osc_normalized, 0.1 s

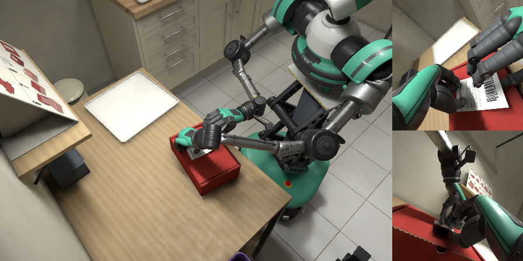R 553 86 940, 83 12 -55, 55 1 84, 35, tips 15 19 124, 21 69 125, 3 69 126, -13 70 122, -28 72 109. L 633 90 916, 2 -3 -100, -36 93 -3, 23, tips 16 -28 125, 21 -66 125, 4 -66 125, -12 -67 122, -27 -68 109. Base. Camera 824 632 1785, -22 -56 -80, -92 39 -3

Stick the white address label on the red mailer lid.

[-0.038, -0.005, 0.010, 0.000, 0.000, 0.000, 0.35, -0.001, 0.006, -0.003, 0.000, 0.000, 0.000, 0.000, 0.000, 0.000, 0.000, 0.000, 0.000, 0.000, 0.000, 0.000, 0.000, 0.000, 0.000, 0.000, 0.000, 0.000, 0.46, -0.002, 0.006, 0.000, 0.000, 0.000, 0.000, 0.000, 0.000, 0.000, 0.000, 0.000, 0.000, 0.000, 0.000, 0.000, 0.000, 0.000, 0.000]
